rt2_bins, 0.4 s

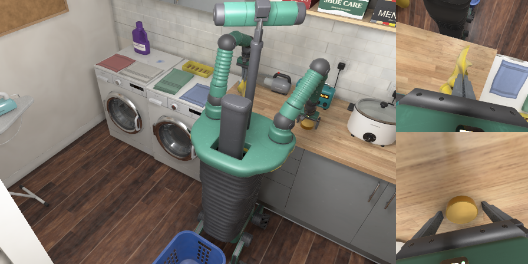R 463 -271 929, 37 -2 -93, 4 100 0, 110. L 430 188 1139, 0 0 -100, 0 100 0, 3. Base. Camera -1247 -437 2205, 65 38 -66, 51 -86 1

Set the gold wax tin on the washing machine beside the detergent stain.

0 128 127 128 128 128 128 0 128 128 128 128 128 128 245 128 128 128
